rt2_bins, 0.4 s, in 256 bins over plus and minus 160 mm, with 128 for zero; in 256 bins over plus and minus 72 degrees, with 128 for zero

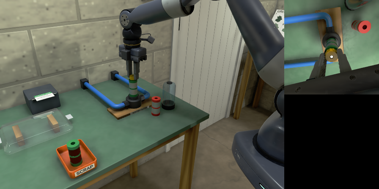R 433 -426 952, 0 0 -100, -58 82 0, 27. Base. Camera 555 407 1305, -17 -87 -47, -98 19 -1

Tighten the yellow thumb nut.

0 128 128 128 128 128 50 254 128 128 128
